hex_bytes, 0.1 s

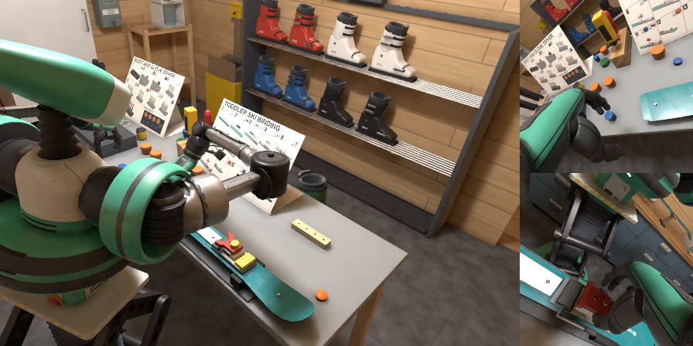R -215 703 907, -3 100 1, -72 -2 -69, 47, tips 15 16 124, 24 78 126, 6 78 125, -10 40 65, -21 39 59. L -491 646 1080, -1 100 0, -39 0 -92, 63, tips 15 -8 125, 24 -85 125, 6 -86 126, -10 -40 66, -22 -39 60. Base. Camera 817, 3 55 83, 100 -5 0

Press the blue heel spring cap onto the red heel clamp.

8018027E8800800800823800800800800800800800800800800800800800800800800800800800800800594800800800800800800800800800800800800800800800800800800
